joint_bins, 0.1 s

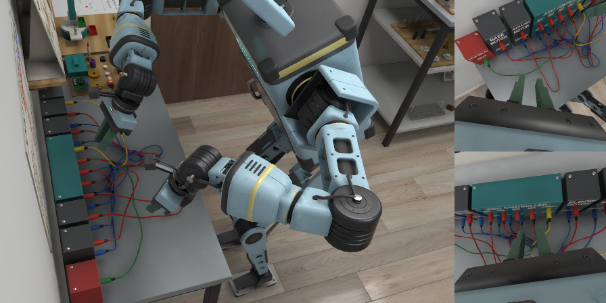R joints 121 11 -99 96 61 -75 82, 564 29 142, 50 8 -86, 16 -99 0, 23. L joints 141 74 -116 124 88 -54 9, 483 285 177, 37 -32 -87, -67 -75 -1, 23. Torso joints 387. Base. Camera 668 963 1110, -32 -62 -72, -94 33 13

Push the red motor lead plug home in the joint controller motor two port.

131 148 127 146 129 134 117 53 128 128 128 128 128 128 128 53 128 128 128 128
